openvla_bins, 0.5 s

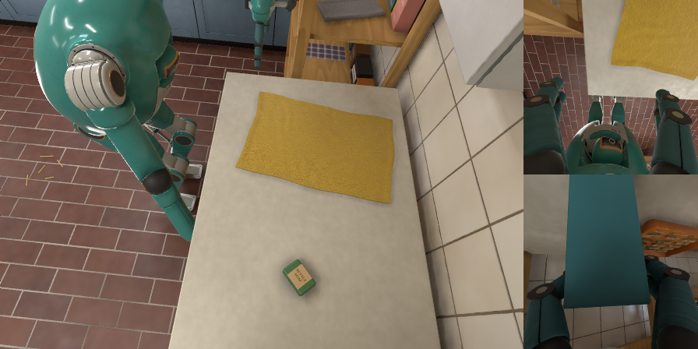R -46 287 1217, 74 12 66, -24 -87 43, 59, tips 0 -41 145, 12 34 147, -12 35 147. L -4 -365 828, -4 47 88, -9 88 -47, 126, tips 0 75 145, 12 -74 147, -12 -74 147. Camera 1598, 4 -47 -88

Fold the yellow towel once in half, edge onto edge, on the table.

128 128 128 128 128 128 204 128 115 128 128 147 127 128 145 127 128 128 128 128 128 128 255 128 128 128 128 128 128 128 128 128
